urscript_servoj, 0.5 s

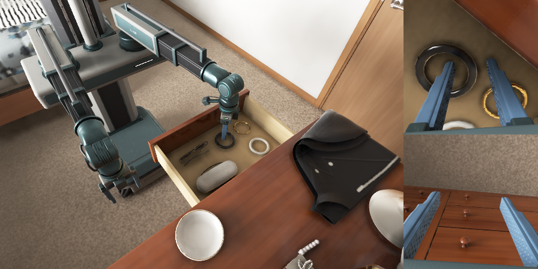R joints 2 97 97 0 -90 -2, 644 -191 14, 0 0 -100, 0 100 0, 80. L joints 7 78 117 0 -90 36, 642 240 14, 0 0 -100, -68 74 0, 42. Torso joints 520. Camera 1051 -184 744, -49 37 -79, 60 80 1
servoj([0.0347, 0.097, 0.097, -0.0002, -1.5716, -0.0346]) # right
rq_move(0) # right
servoj([0.1171, 0.078, 0.117, -0.0031, -1.5680, 0.6251]) # left
rq_move(121) # left
set_torso([0.520])

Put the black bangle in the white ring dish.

servoj([0.1253, 0.080, 0.119, -0.0033, -1.5703, 0.6169]) # left
rq_move(254) # left
